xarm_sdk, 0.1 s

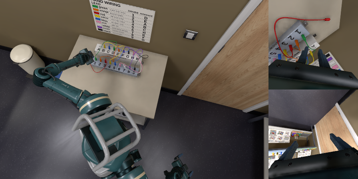R 410 -329 98, 71 0 -71, 0 100 0, 110. L 173 682 150, 41 53 -74, -10 84 54, 33. Base. Camera 95 -113 1344, 19 30 -93, 89 -46 3
right.set_servo_cartesian([409.9, -329.3, 98.4, -180.0, 45.0, -179.8])
right.set_gripper_position(850)
left.set_servo_cartesian([173.3, 682.3, 150.2, 144.0, 23.1, 170.6])
left.set_gripper_position(257)
base.move(0.0, 0.0, 0.0)

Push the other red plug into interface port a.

right.set_servo_cartesian([409.9, -329.2, 98.5, -180.0, 45.0, -179.8])
left.set_servo_cartesian([168.3, 695.1, 148.2, 140.5, 16.0, 165.4])
